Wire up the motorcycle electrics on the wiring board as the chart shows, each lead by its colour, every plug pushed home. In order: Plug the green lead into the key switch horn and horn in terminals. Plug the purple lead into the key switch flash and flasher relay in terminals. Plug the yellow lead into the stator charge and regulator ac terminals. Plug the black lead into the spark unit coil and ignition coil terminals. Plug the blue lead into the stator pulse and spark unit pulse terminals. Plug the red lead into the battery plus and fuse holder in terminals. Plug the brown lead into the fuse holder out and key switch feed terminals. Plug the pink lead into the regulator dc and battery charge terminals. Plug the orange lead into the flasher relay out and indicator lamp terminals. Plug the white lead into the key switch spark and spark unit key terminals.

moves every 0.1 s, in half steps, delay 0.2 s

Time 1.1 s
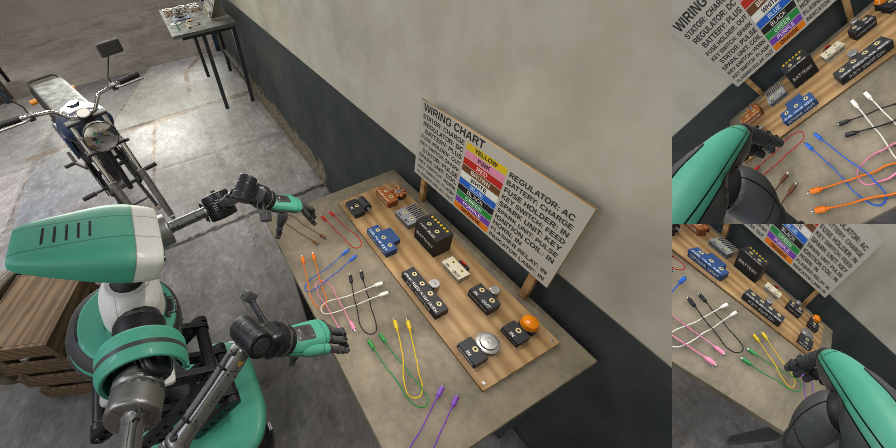C546 R471684337500600500589500545096t515488623i521606624m504606625r487607622l472604602e397667266 L452686434500600500411500455096t515512623i521394624m504394625r487393622l472396602e382691470

hold
Rm500498500
Ri498500500m500481499r500489501l500498501
Ri496500500m500456485r500458494l502476507
Ri495500500m502446462r502437467l506446496
Rm502461457r503451448l507440468
Ri498500500m502484471l505464455
Rl501491466
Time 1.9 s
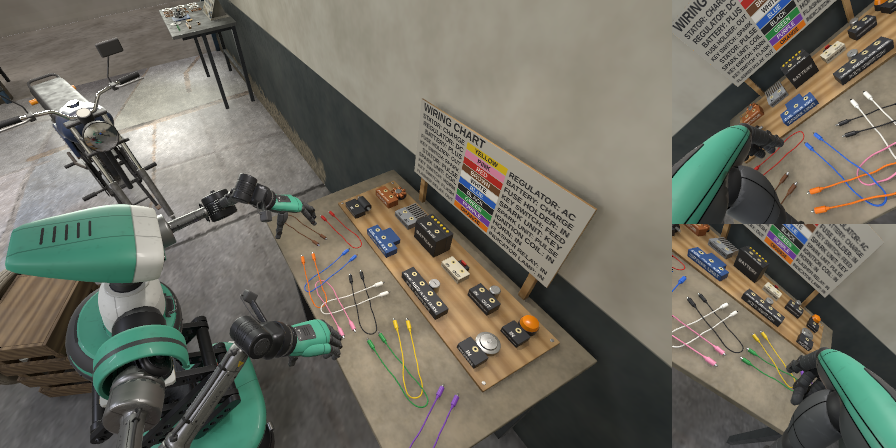C546 R471684337500600500590500545073t515488623i516604624m506547590r489542589l477548596e397667266 L452686434500600500411500455096t515512623i521394624m504394625r487393622l472396602e382691470

Rm500499494l500501485
Rm500500495r500501495
Rl500500497 Lm500502500
Li498500500m500519499r500511501l500502501
Li496500500m500544485r500542494l502524507
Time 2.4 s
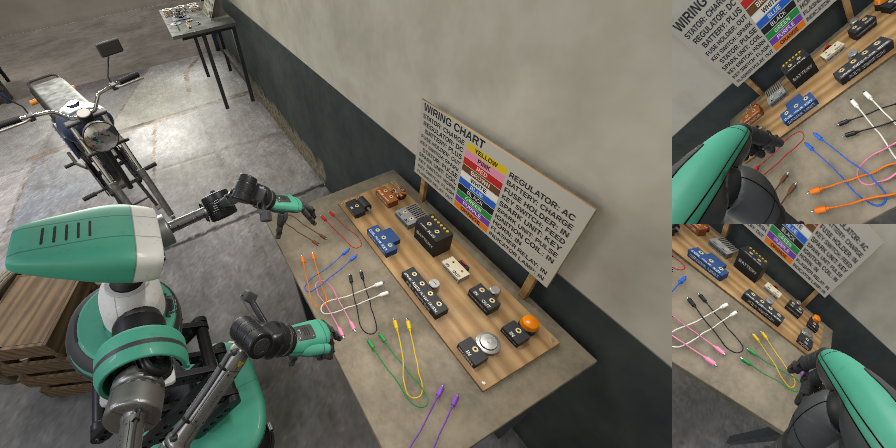C546 R471684337500600500590500545072t515488623i515606624m506543574r490540567l479539560e397667266 L452686434500600500411500455096t515512623i521394624m504394625r487393622l472396602e382691470

Li495500500m501554462r502563467l506554496
Lm502539457r503549448l507560468
Li498500500m502516471r502521458l504536455
Ll501510466
Lm500501494l500500487
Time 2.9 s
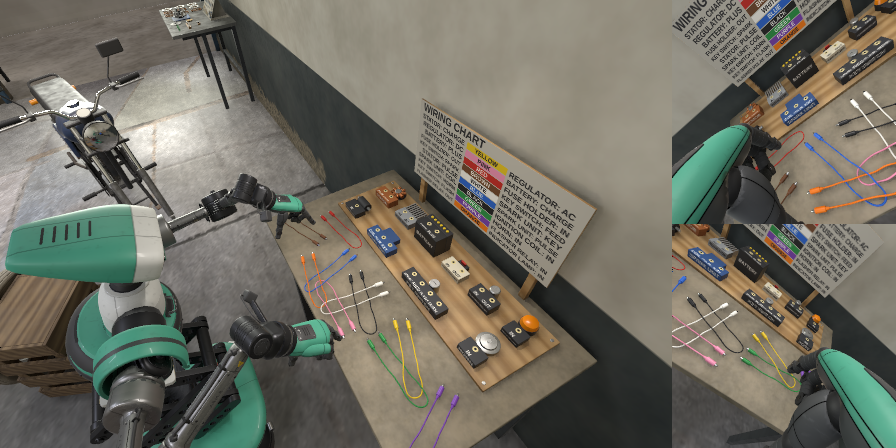C546 R471684337500600500590500545072t515488623i515606624m506543574r490540566l478539559e397667266 L452686434500600500411500455071t515512623i516396624m506456581r490461574l479462576e382691470

Lm500500495r500500498
R498492499 L498492499r500500498l501500498
R496476499501500498500e509498496 L496474499501500498500r500500498e496480493
R495456497e512484495 L495454497r500500498e490464485
R495440497e505458495 L495438497l500499499e488454476
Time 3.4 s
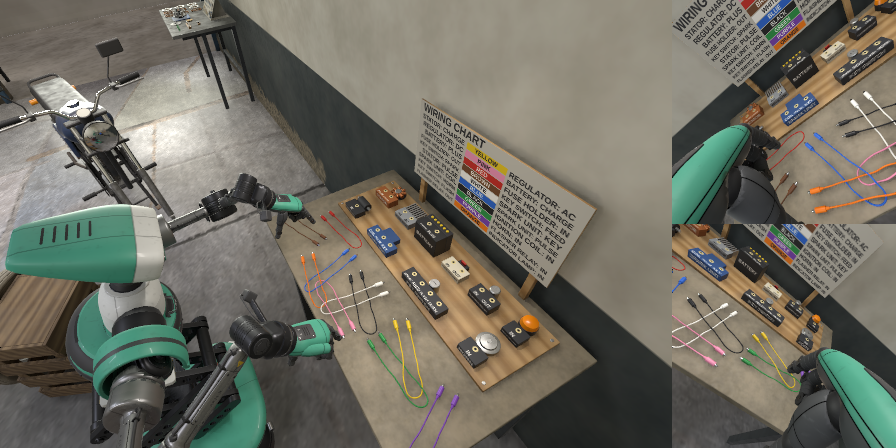C546 R471683337500600500589500545072t515488623i515606624m506543574r490540566l478539559e398667266 L452685434500600500411500455072t515512623i515394624m506456574r490461568l479462561e382689469

R495440497e498438499 L495440497r500499499e493460471
R499450502e494438500 L499450502r500499499l500499499e493466473
R503456503e492440500 L503460503e492468475
R505462503e492442500 L505464503e492472475
R503470503500500500500e494448498 L502472501e492478475
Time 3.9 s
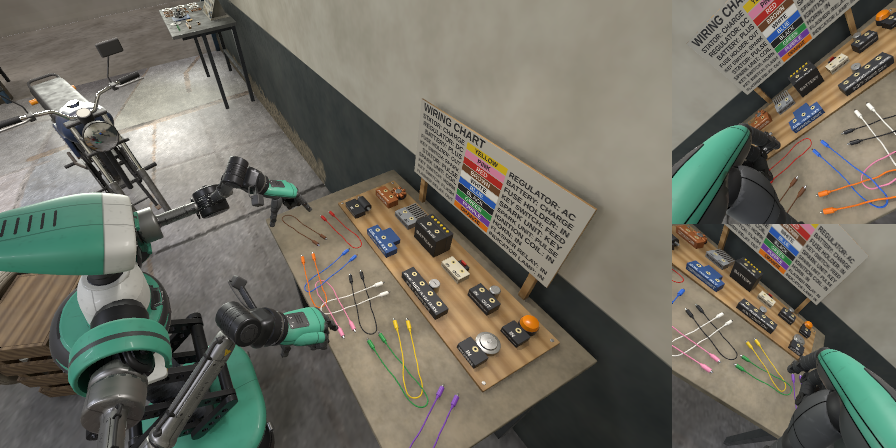C546 R470669336501600500590499545072t515488623i515606624m506543574r490540566l478539559e397653265 L451670433501600500411501455072t515512623i515394624m506456574r490460566l479461560e380679463

R502488501e499468498 L502490501499500502500e492490483
R502498501e502490499 Le496498493
hold
hold
R500496500500500500500
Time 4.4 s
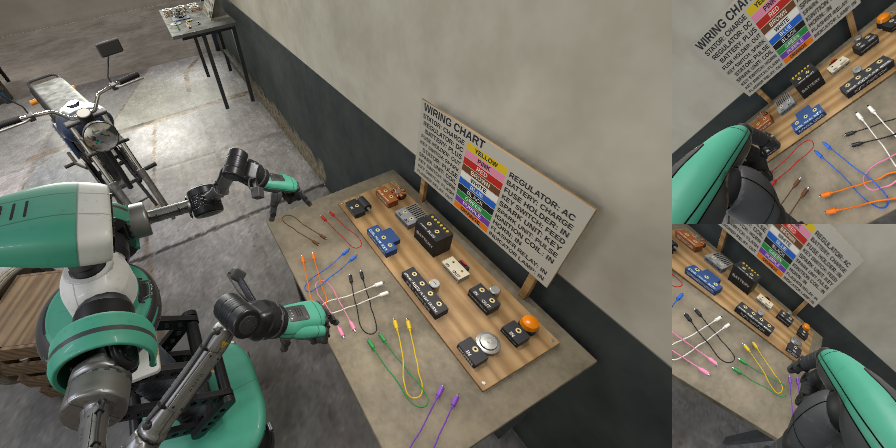C546 R470665337500600500590500545072t515488623i515606624m506543574r490540566l478539559e397645265 L451667433500600500411500455072t515512623i515394624m506456574r490460566l479461560e378676459

L498496499
hold
R501500498502502501500
R504504493502504501500
R506510485503508503500e497510495
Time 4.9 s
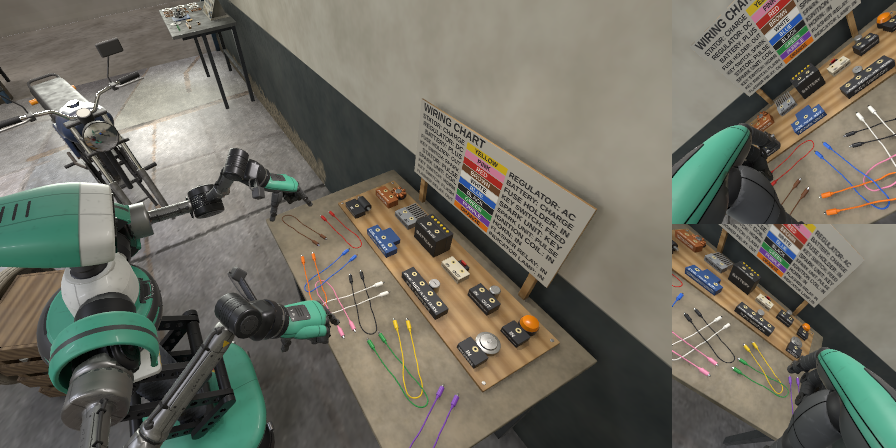C546 R471665337500600501590500544072t515488623i515606624m506543574r490540566l478539559e397646265 L452667433500600500411500455072t515512623i515394624m506456574r490460566l479461560e379676459

R507514481505510503500e498518493
R510520478507512504500e498526491
R512526478507514504500e499534489
R513532481509516505500
R513536489509516505500e507540496
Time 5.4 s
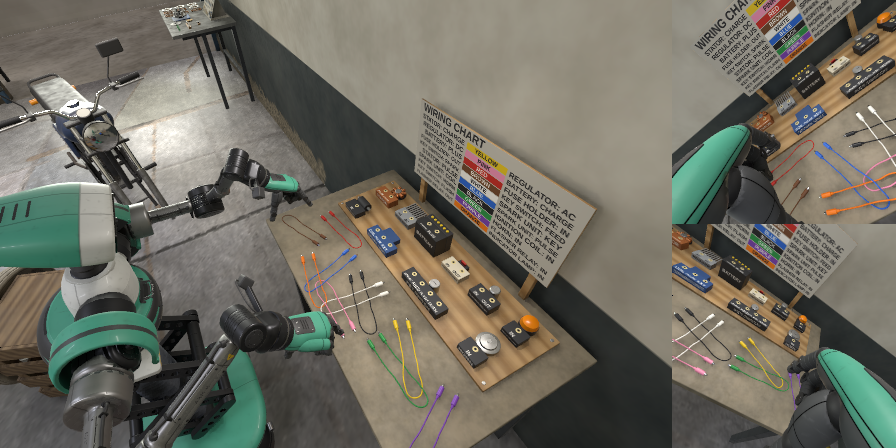C546 R473669333498600505593500537072t515488623i515606624m506543574r490540566l478539559e397650264 L452667434500600500411500455072t515512623i515394624m506456574r490460566l479461560e378676459

R513538497509514506500e513542499
R512540508507512506500e518542503
R514540518507512506500e525542509
R513540530507510506500e529540514
R512536540e537538518
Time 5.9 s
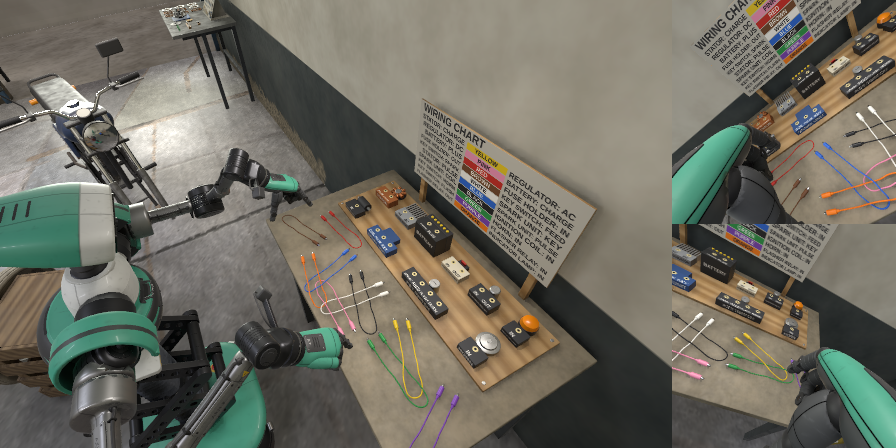C546 R477679333493599514597503524072t515488623i515606624m506543574r490540566l478539559e400662263 L452667433500600500411500455072t515512623i515394624m506456574r490460566l479461560e379676459

R510528548501504502500e539532523
R508522554e539516525
R508518556497502497500e535502524
R506510555e533498525
R503504551495500495500e532496527
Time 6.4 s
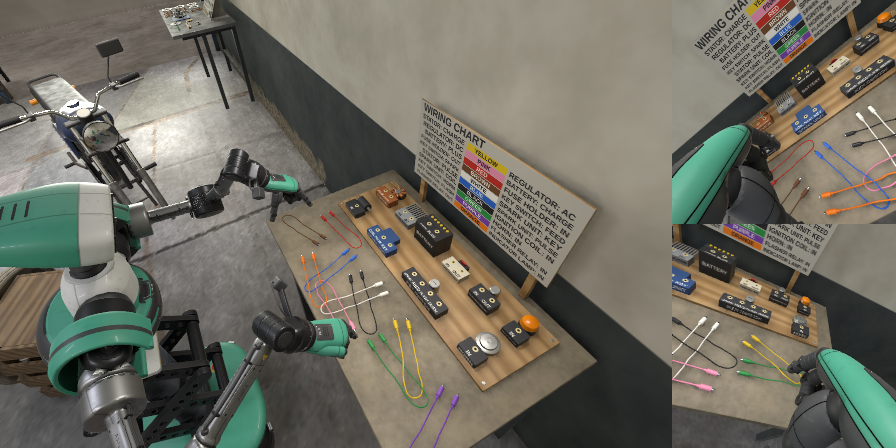C546 R479687345492598515598505521072t515488623i515606624m506543574r490540566l478539559e409668269 L452667434500600500411500455072t515512623i515394624m506456574r490460566l479461560e378676459

R503504544493500494500e530494527
R502500538493500494500e525490523
R502498532493500494500e518490517
R502496523495500495500e511490511
R500498515e508492508
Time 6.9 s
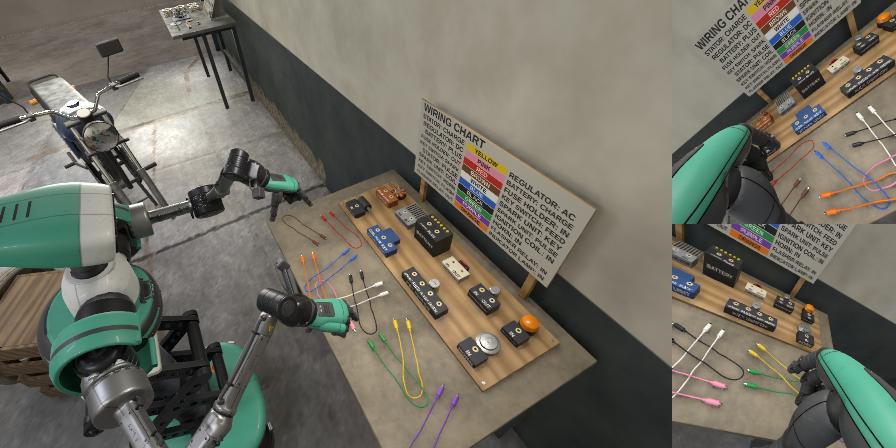C546 R480688356496599510598501520072t515488623i515606624m506543574r490540566l478539559e416667276 L452667434500600500411500455072t515512623i515394624m506456574r490460566l479461560e378676459

R500498508499500498500
hold
hold
hold
hold
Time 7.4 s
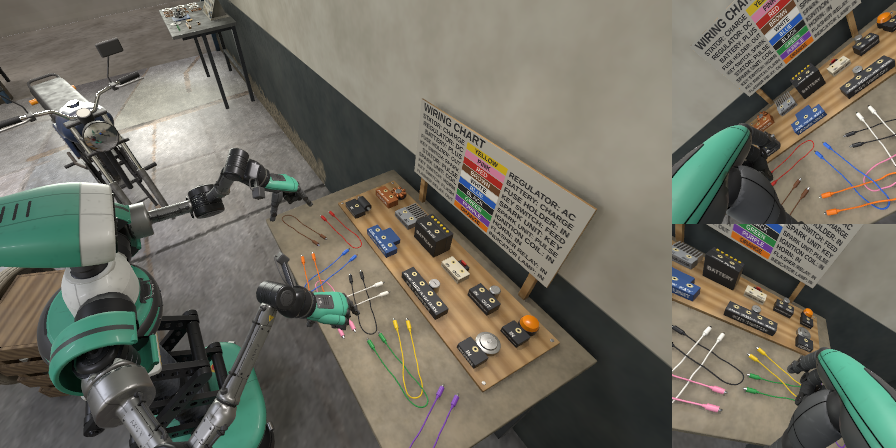C546 R481687358498600509598500520072t515488623i515606624m506543574r490540566l478539559e417666277 L452667434500600500411500455072t515512623i515394624m506456574r490460566l479461560e379676459

hold
L490504516500498500500t500496501i500503501e489504518
L478510535501496498500t500491502i500509502e476504541
L463516560499494498500t500489501i500511501e456504571
L451522576496492499500t500488500i500512499e437498589
L443524588496490499500t500490495i500511492e421492595
